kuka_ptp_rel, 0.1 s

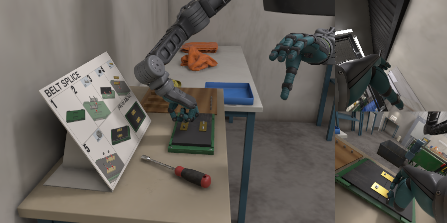R joints 57 7 -73 41 93 -91 -111, 506 -52 41, -6 -6 -100, -79 61 1, 0, tips 17 34 106, 19 55 108, 7 45 64, -10 42 56. L joints -9 45 -14 130 -44 -53 78, 539 325 299, 79 22 -57, -55 -15 -82, 96, tips 15 12 123, 21 -106 124, 4 -106 125, -13 -107 122. Torso joints 551. Base. Camera 1045 698 479, -49 -78 -39, -84 54 -2

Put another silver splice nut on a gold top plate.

R: PTP_REL {A1 0.00, A2 -0.04, A3 0.02, A4 -0.05, A5 -0.02, A6 0.00, A7 -0.01}
